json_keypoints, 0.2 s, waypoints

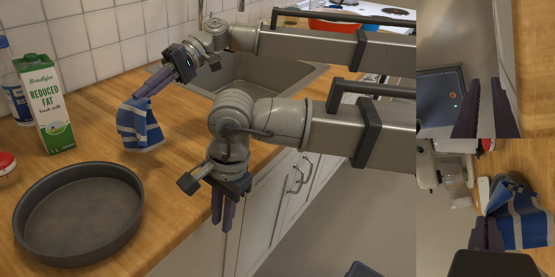R 760 384 1079, 7 94 -35, -21 -33 -92, 2. L 500 422 923, 1 0 -100, 100 -4 1, 14. Camera 282 734 1398, 51 -62 -59, -76 -65 3
{"right": {"points": [751.6, 272.1, 1120.4, 762.5, 387.9, 1089.0, 757.9, 380.7, 1068.5]}, "left": {"points": [499.3, 421.9, 1043.3, 517.4, 421.0, 923.4, 483.0, 422.4, 923.1]}}

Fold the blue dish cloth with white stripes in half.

{"right": {"points": [758.2, 271.1, 1125.4, 767.8, 388.1, 1098.4, 766.4, 382.1, 1079.4]}, "left": {"points": [499.1, 421.9, 1043.7, 517.3, 421.1, 923.8, 482.9, 422.5, 923.5]}}
